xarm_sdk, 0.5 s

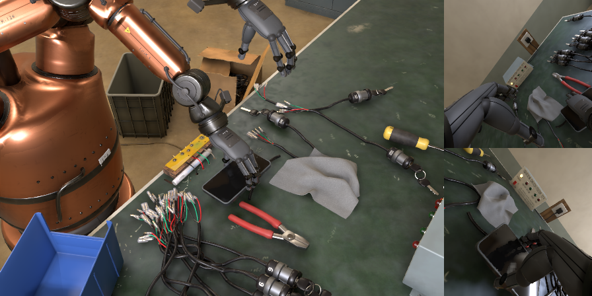R 524 169 36, 7 -1 -100, 99 -9 7, 74, tips 14 -4 104, 17 82 105, 3 83 106, -11 83 102. L 530 241 281, 0 0 -100, -100 0 0, 81, tips 13 10 103, 18 -89 104, 3 -89 105, -11 -90 102. Camera 933 -371 755, -47 55 -69, 79 61 -5
right.set_servo_cartesian([524.0, 169.3, 36.4, 176.0, 0.4, 84.9])
right.set_gripper_position(775)
right.move_thumb(14.1, -3.6, 104.2)
right.move_index(17.5, 82.4, 105.3)
right.move_middle(3.3, 82.6, 105.5)
right.move_ring(-10.9, 82.6, 101.8)
left.set_servo_cartesian([530.2, 241.3, 280.7, -180.0, -0.1, -90.0])
left.set_gripper_position(850)
left.move_thumb(12.6, 10.3, 103.3)
left.move_index(17.8, -89.0, 104.3)
left.move_middle(3.4, -89.5, 105.3)
left.move_ring(-10.6, -90.1, 102.1)

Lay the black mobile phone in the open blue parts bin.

right.set_servo_cartesian([524.0, 164.9, 51.6, 176.1, 0.5, 84.9])
right.set_gripper_position(619)
right.move_thumb(13.9, 23.4, 103.8)
right.move_index(17.4, 68.1, 106.8)
right.move_middle(3.8, 74.2, 105.7)
right.move_ring(-10.8, 78.9, 102.2)
left.set_servo_cartesian([530.1, 241.3, 280.7, -180.0, 0.0, -90.0])
